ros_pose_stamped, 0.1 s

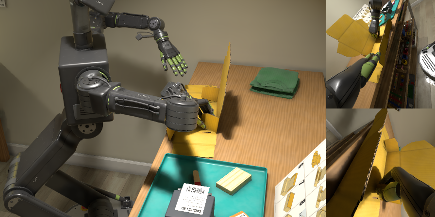R 443 -103 858, 43 -30 -85, 58 82 0, 0, tips 15 40 123, 18 52 125, 3 51 124, -13 49 121, -27 49 109. L 377 287 913, 9 -3 -100, -31 95 -5, 30, tips 55 -104 75, 27 -143 96, 4 -154 101, -18 -145 97, -39 -120 88. Base. Camera 67 -1422 1732, 14 85 -50, 98 -17 -2
right_pose: {position: {x: 0.4429, y: -0.1033, z: 0.8583}, orientation: {x: 0.292, y: 0.917, z: -0.081, w: 0.258}}
right_gripper: {position: 0.0000}
right_thumb: {thumb_x: 0.0150, thumb_y: 0.0401, thumb_z: 0.1232}
right_index: {index_x: 0.0181, index_y: 0.0524, index_z: 0.1249}
right_middle: {middle_x: 0.0034, middle_y: 0.0508, middle_z: 0.1242}
right_ring: {ring_x: -0.0126, ring_y: 0.0488, ring_z: 0.1208}
right_little: {little_x: -0.0274, little_y: 0.0488, little_z: 0.1085}
left_pose: {position: {x: 0.3768, y: 0.2870, z: 0.9130}, orientation: {x: -0.160, y: 0.986, z: -0.021, w: 0.043}}
left_gripper: {position: 0.0299}
left_thumb: {thumb_x: 0.0551, thumb_y: -0.1037, thumb_z: 0.0749}
left_index: {index_x: 0.0269, index_y: -0.1434, index_z: 0.0963}
left_middle: {middle_x: 0.0038, middle_y: -0.1539, middle_z: 0.1015}
left_ring: {ring_x: -0.0175, ring_y: -0.1450, ring_z: 0.0974}
left_little: {little_x: -0.0395, little_y: -0.1204, little_z: 0.0884}
base: {forward: 0.0000, left: 0.0000, turn_left: 0.000}

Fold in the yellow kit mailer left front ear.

right_pose: {position: {x: 0.4424, y: -0.1049, z: 0.8508}, orientation: {x: 0.292, y: 0.918, z: -0.085, w: 0.253}}
right_thumb: {thumb_x: 0.0186, thumb_y: 0.0686, thumb_z: 0.1086}
right_index: {index_x: 0.0192, index_y: 0.0344, index_z: 0.1172}
right_middle: {middle_x: 0.0043, middle_y: 0.0447, middle_z: 0.1206}
right_ring: {ring_x: -0.0121, ring_y: 0.0466, ring_z: 0.1197}
right_little: {little_x: -0.0272, little_y: 0.0487, little_z: 0.1085}
left_pose: {position: {x: 0.3485, y: 0.2945, z: 0.8992}, orientation: {x: -0.157, y: 0.986, z: -0.019, w: 0.047}}
left_gripper: {position: 0.0300}
left_thumb: {thumb_x: 0.0552, thumb_y: -0.1037, thumb_z: 0.0749}
left_index: {index_x: 0.0269, index_y: -0.1437, index_z: 0.0959}
left_middle: {middle_x: 0.0038, middle_y: -0.1538, middle_z: 0.1015}
left_ring: {ring_x: -0.0179, ring_y: -0.1445, ring_z: 0.0975}
left_little: {little_x: -0.0395, little_y: -0.1229, little_z: 0.0849}
